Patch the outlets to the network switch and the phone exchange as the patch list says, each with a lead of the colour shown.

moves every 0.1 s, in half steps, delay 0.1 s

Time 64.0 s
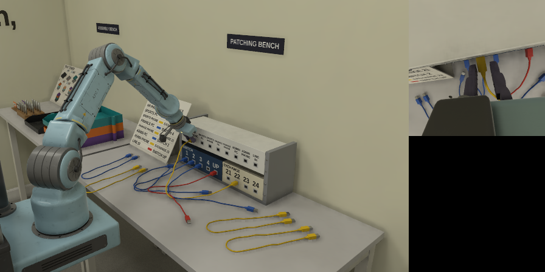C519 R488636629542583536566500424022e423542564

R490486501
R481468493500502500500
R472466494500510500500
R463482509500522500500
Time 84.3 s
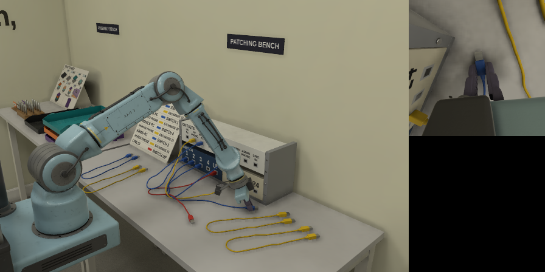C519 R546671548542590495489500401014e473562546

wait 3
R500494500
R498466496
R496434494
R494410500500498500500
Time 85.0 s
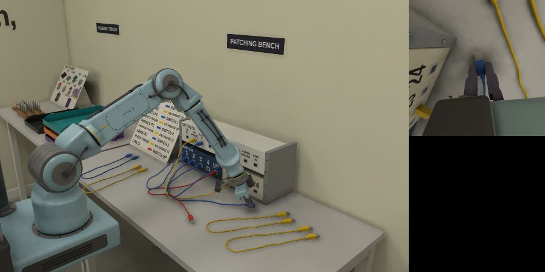C519 R546664548543590495489500401014e470556545

R495398508498496500500
R493390511498494500500
R489396513500492500500
R478410524500490502500
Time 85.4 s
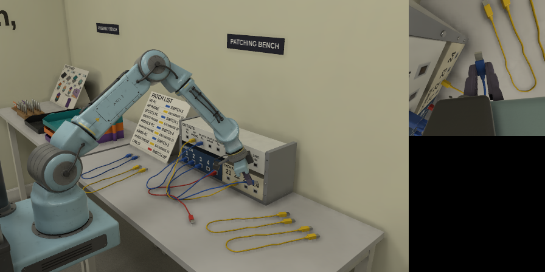C519 R544641550543590497493500400014e460542542

R463424541500486502500
R444452564500482500500
R436482581500480500500
R432498589500478500500
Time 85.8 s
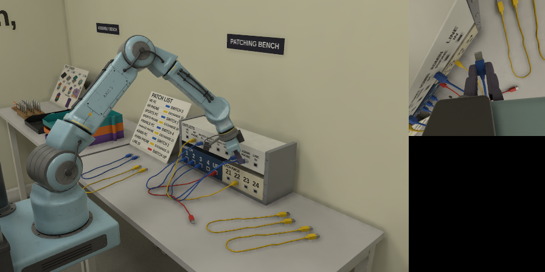C519 R532629563542591503507500400014e449533543

R436502585500480500500
R432504583500480500500
R424506590500478500500
R424504584500478500500
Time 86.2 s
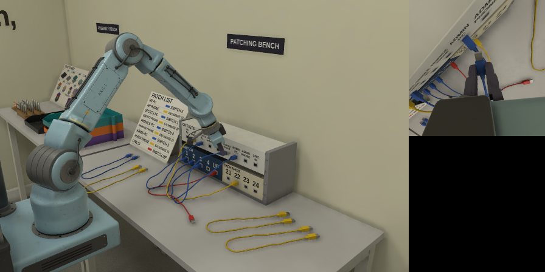C519 R517630582542590509522500403014e439533549

R424502582500478500500
R426500581500478500500
R433500579500480500500
R436500583500480500500
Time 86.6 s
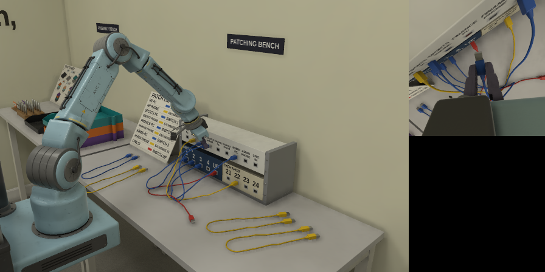C519 R501630600540590516538499408014e429533554

R434502587500480502500
R432502587500478502500
R436504585500478500500
R434504583502480500500
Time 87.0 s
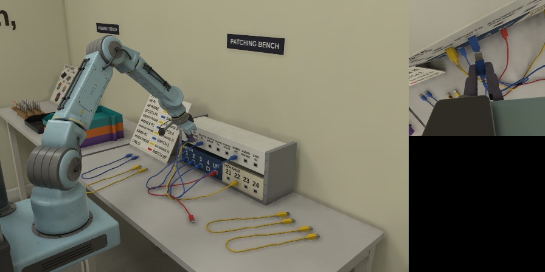C519 R486631619536591522553499415014e422537560

R433510579502482500500
R452522564500480500500
R481532541500482500500
R506528530500488500500
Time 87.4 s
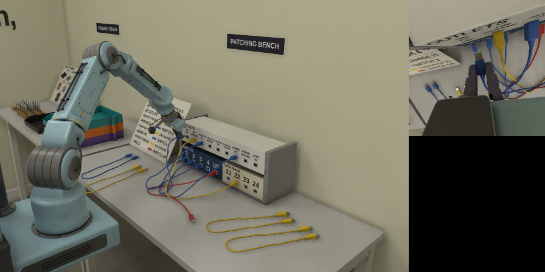C519 R476635633533591527564500423014e420542565

R518516525
R515508515
hold
hold
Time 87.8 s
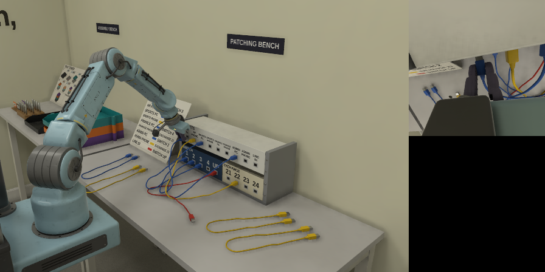C519 R479638636532591527566499425014e423546567

hold
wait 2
R496498496
R494498494
R494496498
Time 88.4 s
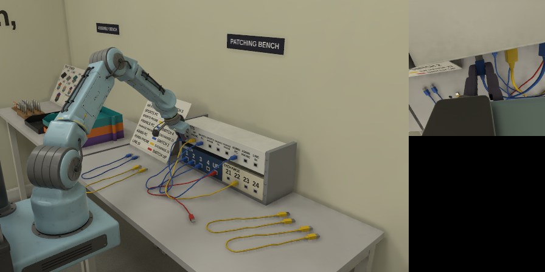C519 R478638636532591527566499425014e422545567

R496494504
R500494504
R502496502
R506500504
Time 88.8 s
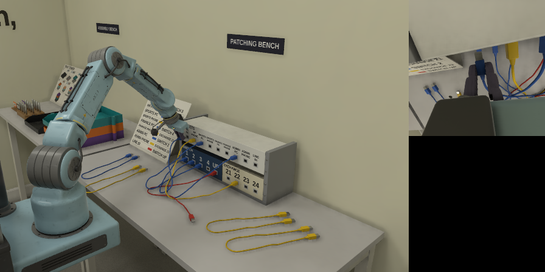C519 R478636636532591527566499425014e422545567

R511500509
R513500513
R513498513
R515496513
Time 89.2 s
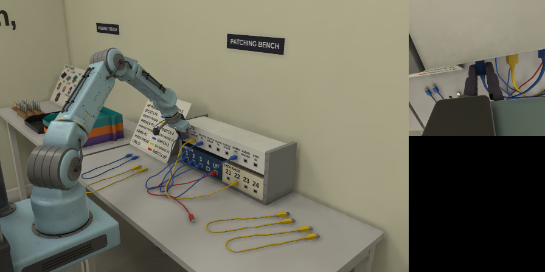C519 R480637638532591527566499424014e424547568

R513496513
R511496511
hold
R500496502
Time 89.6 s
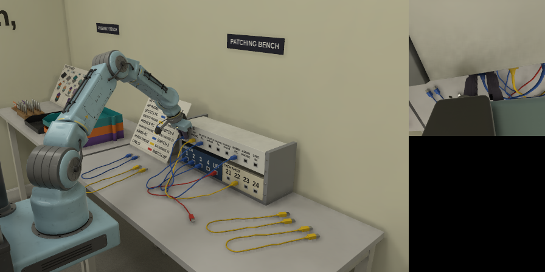C519 R481637639531591526565499424014e424548569

R496496498
R494496498
hold
hold
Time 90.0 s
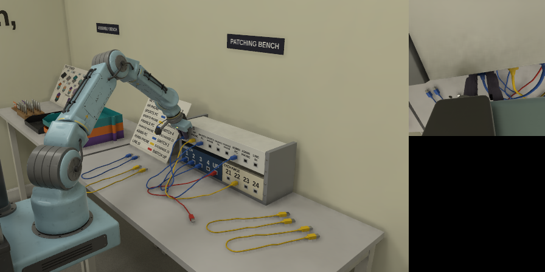C519 R481637639532591527566499425014e424548568

R494496498500500500514
R494496498500500500508
hold
hold
hold
